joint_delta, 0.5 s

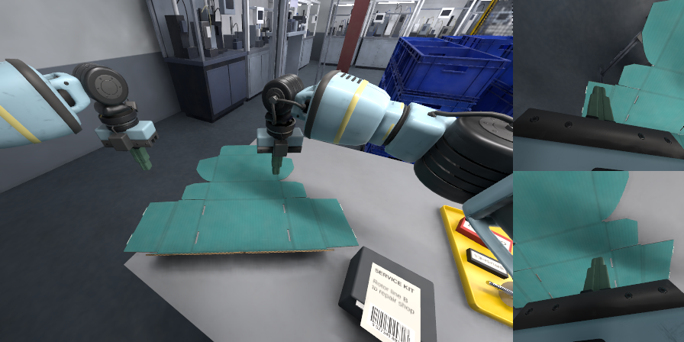R joints 128 13 -89 69 -85 94 -125, 601 -57 107, 0 0 -100, 2 -100 0, 0. L joints 136 45 -97 81 99 -94 37, 595 310 129, 0 0 -100, 2 -100 0, 0. Torso joints 324. Base. Head 0 41. Camera 224 0 432, 75 0 -66, 0 -100 0

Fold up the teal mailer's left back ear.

R459487480469471458479500 L444440469493478583549500 T497 B500500500
